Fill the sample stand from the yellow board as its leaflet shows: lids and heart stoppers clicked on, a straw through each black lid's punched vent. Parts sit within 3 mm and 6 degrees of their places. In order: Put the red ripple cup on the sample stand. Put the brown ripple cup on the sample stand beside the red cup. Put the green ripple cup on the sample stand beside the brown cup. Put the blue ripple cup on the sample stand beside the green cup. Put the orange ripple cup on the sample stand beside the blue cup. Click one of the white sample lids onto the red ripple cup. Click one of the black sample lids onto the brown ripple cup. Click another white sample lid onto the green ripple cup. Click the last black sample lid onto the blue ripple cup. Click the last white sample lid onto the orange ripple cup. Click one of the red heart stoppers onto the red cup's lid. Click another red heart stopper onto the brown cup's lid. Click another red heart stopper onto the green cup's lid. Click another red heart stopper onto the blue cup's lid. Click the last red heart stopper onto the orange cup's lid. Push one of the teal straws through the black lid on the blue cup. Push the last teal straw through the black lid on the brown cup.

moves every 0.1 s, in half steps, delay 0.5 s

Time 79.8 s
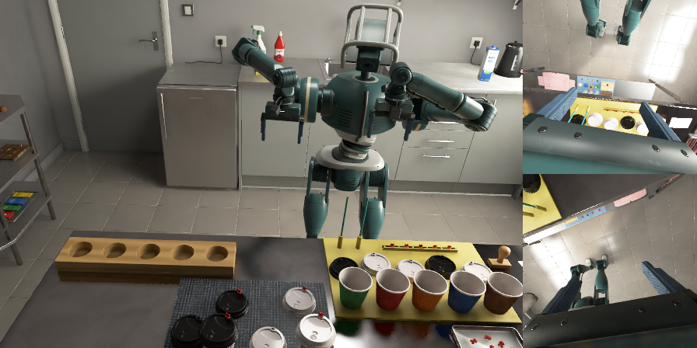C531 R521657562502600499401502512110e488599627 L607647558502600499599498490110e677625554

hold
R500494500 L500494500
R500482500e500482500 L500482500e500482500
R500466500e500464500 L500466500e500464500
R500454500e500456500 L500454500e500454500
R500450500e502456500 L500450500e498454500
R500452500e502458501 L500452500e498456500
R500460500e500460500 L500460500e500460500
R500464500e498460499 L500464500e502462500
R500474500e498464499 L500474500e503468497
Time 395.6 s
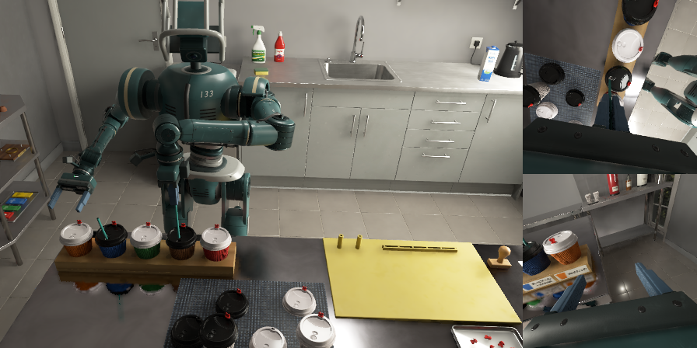C531 R342707523487537408401500514089e352675648 L445661475501600505499495600005e514620503

L498526494510500501500
L500530494510500501500
L502532496510500499500
L500534498510500499500
L500536500508500501500
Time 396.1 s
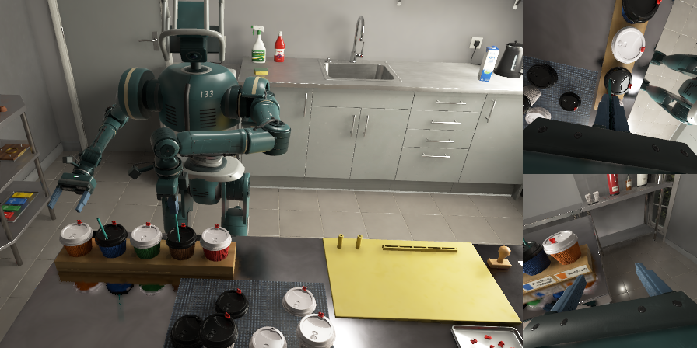C531 R342707522487537408401500514089e352675648 L444667472501599513499487599005e511624502

L500536502508500501500
L502536502508500499500
L500534504508500499500
L498532506506500500500
L498526506
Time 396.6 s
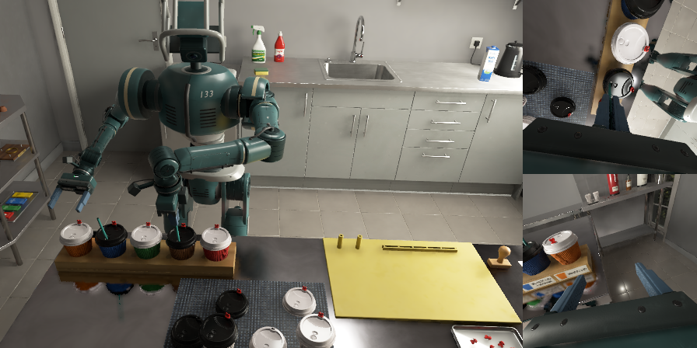C531 R342707522487537408401500514089e352675648 L444676471501597523499477597005e508629502

L500522506502500500500
L502514504
L500510502
L500506500
L500504500
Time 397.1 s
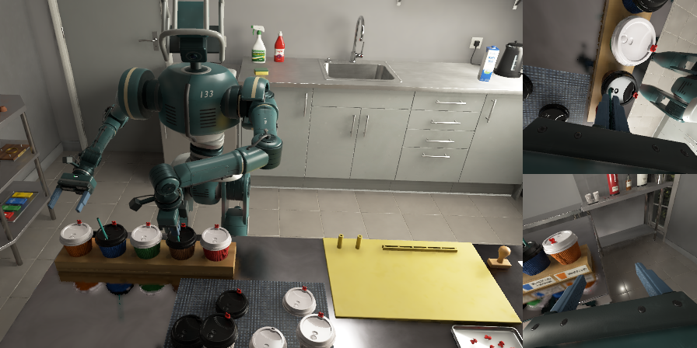C531 R342707522487537408401500514089e352675648 L444685472501596529499471596005e507634502

hold
L500502500
hold
hold
hold
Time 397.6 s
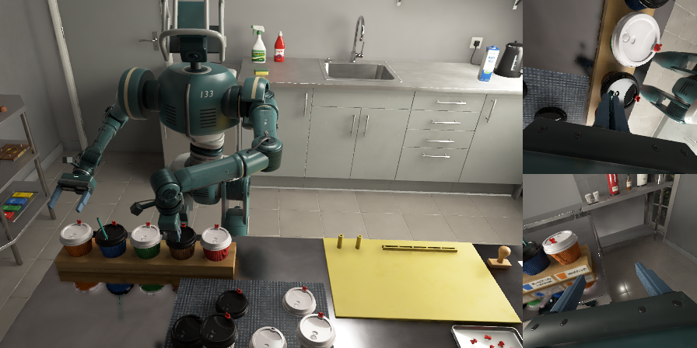C531 R342707522487537408401500514089e352675648 L444688473501595530499470595005e507636502

L500500500500500500514
L500500500500500500504
hold
hold
L500500500500500500514
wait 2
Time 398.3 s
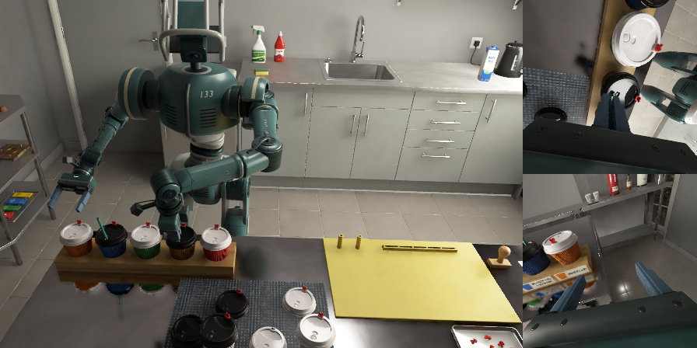C531 R342707522487537408401500514089e352675648 L444689473501595530499470595011e507636502

hold
L500490498
L501472492
L499450486
L500430480
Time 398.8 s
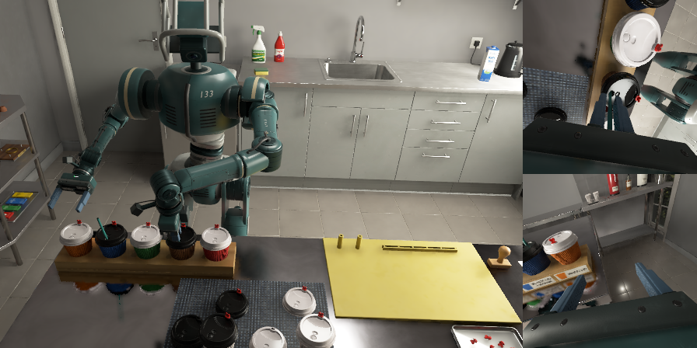C531 R342707522487537408401500514089e352675648 L444689473501595530499470595019e507636502

L500426480
L499436482498500500500
L499450486492500499500
L501462488488500501500
L501474492486500501500
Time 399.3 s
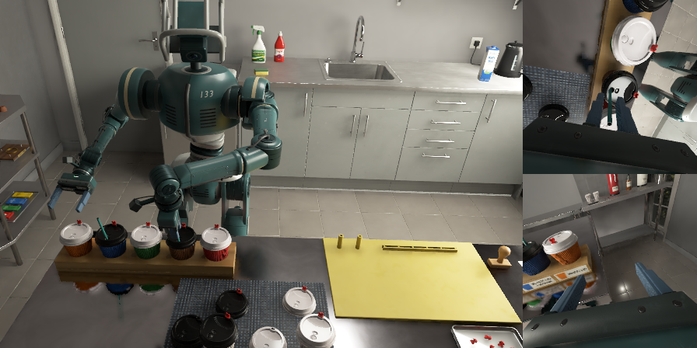C531 R342707522487537408401500514089e352675648 L444683471501595530499470595022e506633502

L500482496490500499500
L500490498494500500500
hold
L500498500
hold
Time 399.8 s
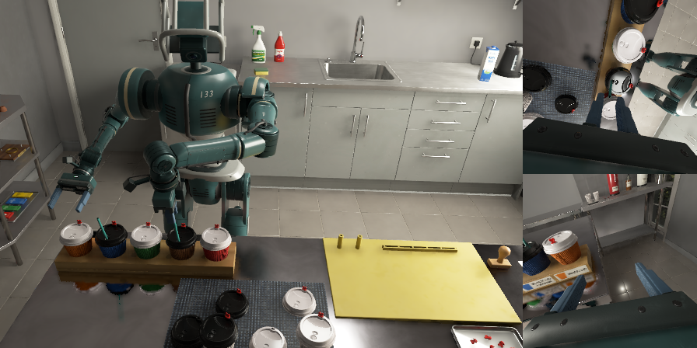C531 R342708522487537408401500514089e352675648 L444667467501597525499475597022e504625502

hold
hold
L501498516498500500540
L499494536494500500540
L502490556490500501540e540488503
L500488570488500501540
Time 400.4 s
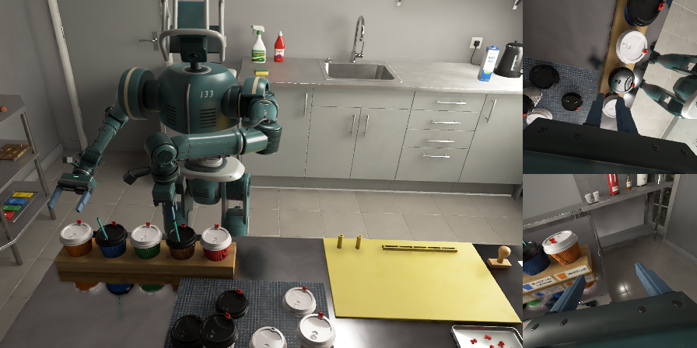C531 R342707522487537408401500514089e352675648 L444664466501598519499481598022e505623502

L502488576488500499540
L500488576488500499540
L501490566490500501540
L502492552492500501540
L501494536494500500533
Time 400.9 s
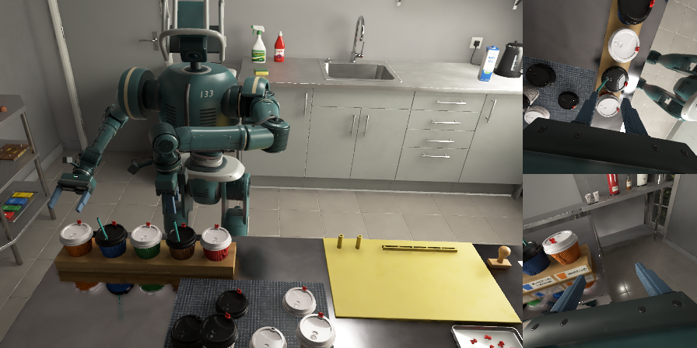C531 R342707522487537408401500514089e352675648 L444662475501599514499486599046e511622502

L500496520
L499498510
hold
hold
hold
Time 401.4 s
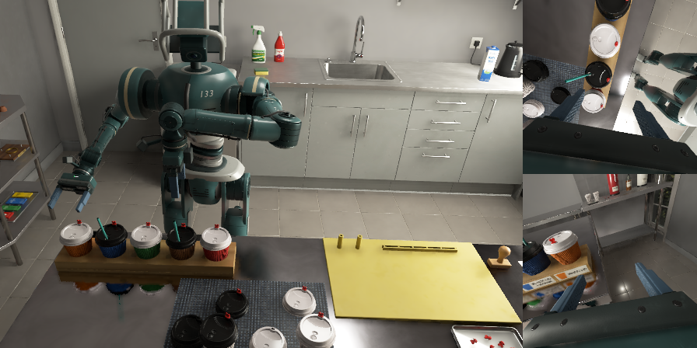C531 R342707523487537408401500514089e352675648 L444659493500600503499497600091e518619504

hold
hold
hold
hold
hold
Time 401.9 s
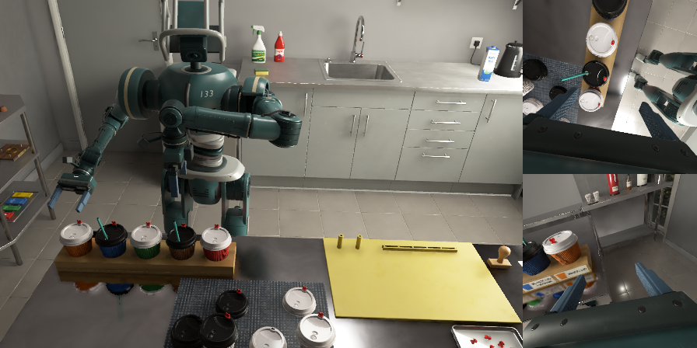C531 R342707522487537408401500514089e352675648 L444659495501600503499497600110e518618504

hold
hold
hold
hold
hold
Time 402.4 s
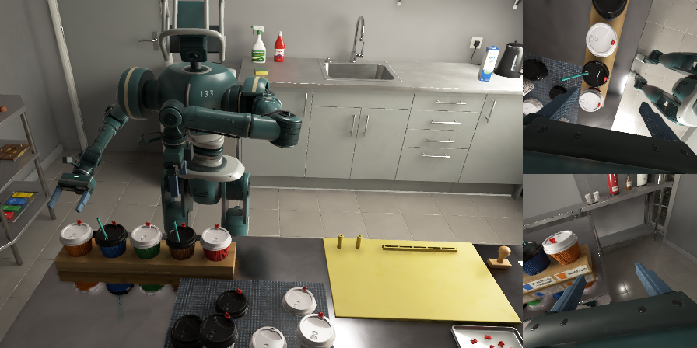C531 R342707522487537408401500514089e352675648 L444659495501600503499497600110e518618504

done
